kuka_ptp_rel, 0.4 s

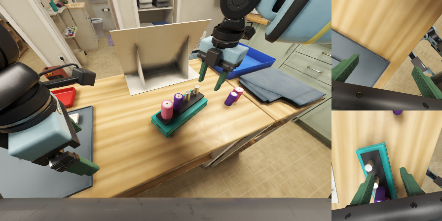R joints 145 32 -98 94 109 -93 -71, 528 -149 155, 1 0 -100, -75 -66 -1, 53. L joints 152 51 -90 140 -60 90 41, 307 184 146, 0 0 -100, -75 -66 0, 110. Torso joints 330. Base. Head 0 51. Camera 215 0 385, 63 0 -77, 0 -100 0

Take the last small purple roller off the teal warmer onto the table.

R: PTP_REL {A1 0.44, A2 -9.57, A3 1.00, A4 -0.51, A5 1.90, A6 2.10, A7 8.77}
L: PTP_REL {A1 0.03, A2 -0.07, A3 0.03, A4 -0.03, A5 0.04, A6 0.01, A7 0.04}
